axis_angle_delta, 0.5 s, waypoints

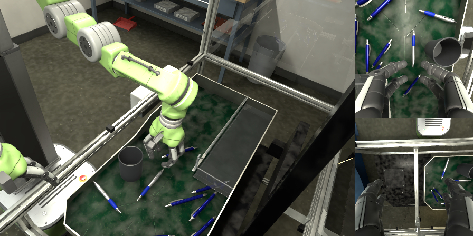R 573 -276 1108, 0 0 -100, 0 100 0, 126, tips 18 -74 147, 18 74 147, -18 74 147, -18 -74 147. L 670 77 958, -6 -6 -100, -100 0 6, 28, tips 18 22 147, 18 -22 147, -18 -22 146, -18 21 146. Camera 906 -329 1593, -32 63 -71, 83 54 11

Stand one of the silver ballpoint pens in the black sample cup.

right position: 0.0 0.0 0.0
left position: 0.0 1.1 -10.7; rotation: 0.99 0.14 -0.01 3.4; thumb: 0.0 0.0 -0.1; index: 0.0 0.0 0.0; middle: 0.0 0.0 0.0; ring: 0.0 0.1 0.0
